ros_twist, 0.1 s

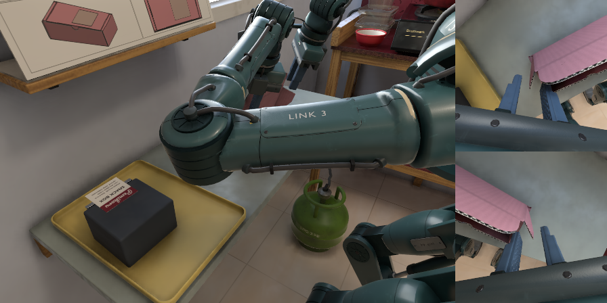R 452 -84 156, 31 0 -95, 65 -72 22, 30. L 450 134 155, 31 0 -95, -63 -75 -21, 30. Base. Camera 68 621 475, 54 -61 -58, -76 -65 -2

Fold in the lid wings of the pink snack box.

right_twist: {linear: {x: 0.012, y: 0.001, z: -0.049}, angular: {x: -0.02, y: -0.03, z: 0.07}}
right_gripper: {position: 0.030}
left_twist: {linear: {x: 0.006, y: 0.003, z: -0.053}, angular: {x: -0.01, y: -0.02, z: 0.03}}
left_gripper: {position: 0.030}
cmd_vel: {linear: {x: 0.000, y: 0.000}, angular: {z: 0.00}}
